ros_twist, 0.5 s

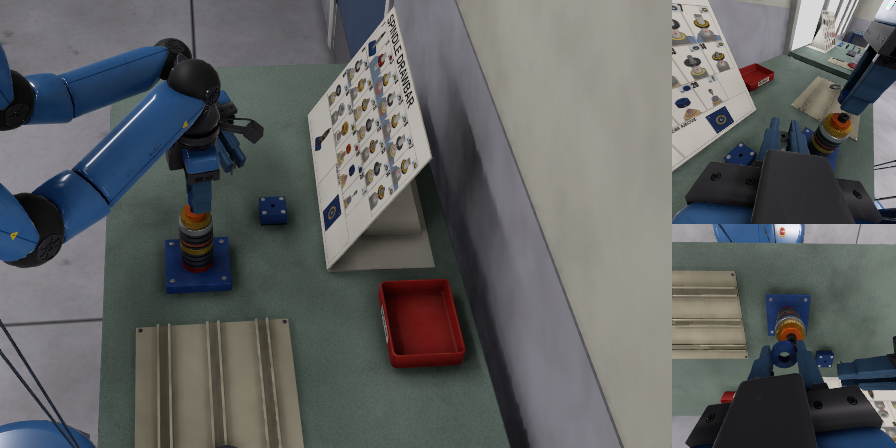R 457 149 1046, 0 0 -100, -19 98 0, 35. L 518 259 1019, 43 -83 -34, -89 -46 0, 14. Base. Camera 451 -1014 2175, 14 69 -71, 99 -13 6

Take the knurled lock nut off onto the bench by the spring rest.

right_twist: {linear: {x: 0.044, y: -0.067, z: -0.008}, angular: {x: -0.01, y: -0.01, z: -0.58}}
right_gripper: {position: 0.025}
left_twist: {linear: {x: 0.000, y: 0.000, z: 0.000}, angular: {x: 0.00, y: 0.00, z: 0.00}}
left_gripper: {position: 0.000}
cmd_vel: {linear: {x: 0.000, y: 0.000}, angular: {z: 0.000}}
